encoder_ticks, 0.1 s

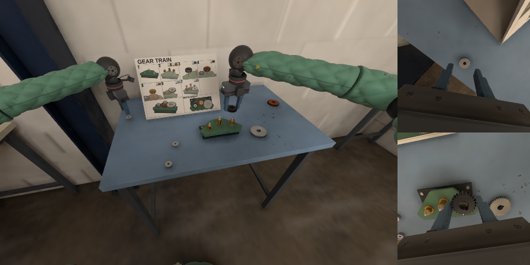R joints 91 42 -85 110 -88 94 48, 730 -126 111, 0 0 -100, 34 -94 0, 51. L joints 82 62 -79 104 87 -94 -4, 763 409 58, 0 0 -100, -71 -71 0, 44. Torso joints 580. Camera 146 5 485, 73 3 -68, 4 -100 0
3087,2524,1076,3297,1048,3120,2595,51,2982,2758,1147,3229,3036,978,2001,44,580

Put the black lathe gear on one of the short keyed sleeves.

3102,2495,1078,3321,1065,3127,2759,41,2982,2758,1147,3229,3036,977,2001,44,579
